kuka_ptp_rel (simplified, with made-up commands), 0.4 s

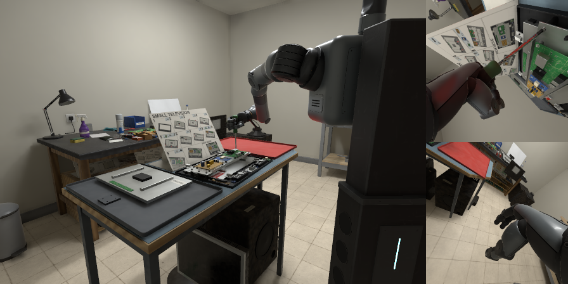R joints -33 105 1 84 -27 44 103, 469 -517 183, 0 0 -100, 84 54 0, 63, tips 16 7 123, 27 86 125, 6 86 125, -16 86 121. L joints 86 28 -132 50 99 -115 57, 533 370 175, -94 31 -16, -34 -92 21, 0, tips 23 -35 95, 24 -41 68, 6 -40 66, -13 -37 60. Torso joints 740. Base. Camera -683 453 370, 98 1 -22, 1 -100 -1

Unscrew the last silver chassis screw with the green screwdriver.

R: PTP_REL {A1 -0.26, A2 -0.26, A3 0.37, A4 -0.13, A5 -0.18, A6 0.17, A7 -0.05}
R: GRIP(62.0)
L: PTP_REL {A1 6.62, A2 5.42, A3 -2.07, A4 16.43, A5 -6.28, A6 6.02, A7 2.09}
L: SET_middle({middle_x 0.0, middle_y 0.2, middle_z -1.9})
L: SET_ring({ring_x 0.0, ring_y -2.1, ring_z -1.1})
